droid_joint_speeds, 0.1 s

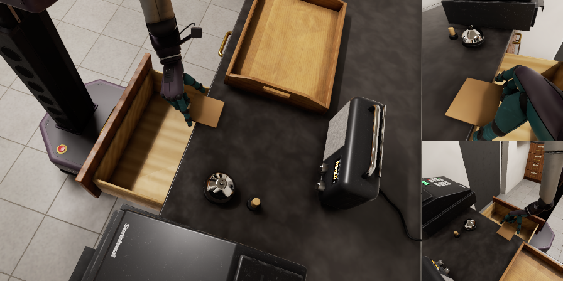R joints 10 66 12 113 51 -59 41, 534 -100 889, 62 0 -79, 1 -100 0, 72, tips 16 -12 122, 15 105 124, 6 43 74, -10 40 66, -22 39 59. Torso joints 830. Camera 644 -520 1604, -4 42 -91, 95 31 10

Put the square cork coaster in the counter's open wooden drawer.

[0.00, 0.00, 0.00, 0.00, 0.00, 0.00, 0.00, 0.25, 0.000, 0.000, 0.000, 0.000, 0.000, 0.000, 0.000, 0.000, 0.000, 0.000, 0.000, 0.000, 0.000, 0.000, 0.000, 0.000]
